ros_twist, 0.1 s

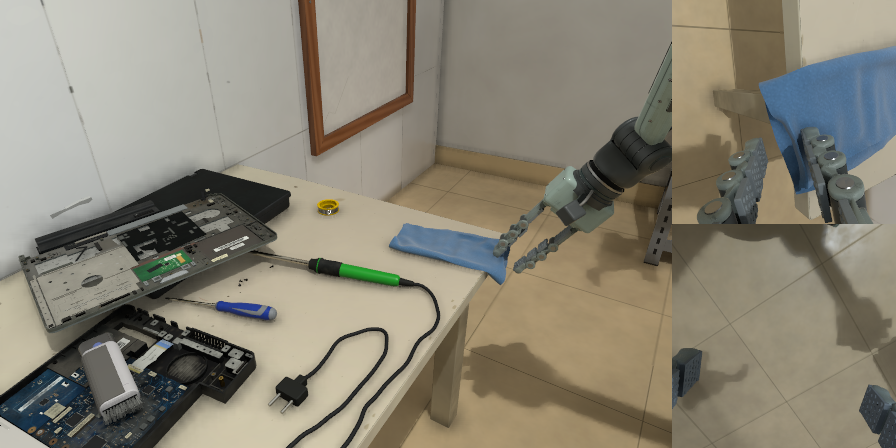R 548 90 189, 0 0 -100, 0 100 0, 116. L 448 530 9, 31 46 -83, 47 68 55, 30. Camera -154 906 465, 85 -12 -50, -17 -98 -5

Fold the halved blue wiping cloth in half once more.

right_twist: {linear: {x: -0.001, y: 0.002, z: 0.000}, angular: {x: 0.00, y: 0.00, z: 0.00}}
right_gripper: {position: 0.116}
left_twist: {linear: {x: -0.002, y: 0.008, z: -0.004}, angular: {x: 0.07, y: -0.14, z: 0.00}}
left_gripper: {position: 0.030}
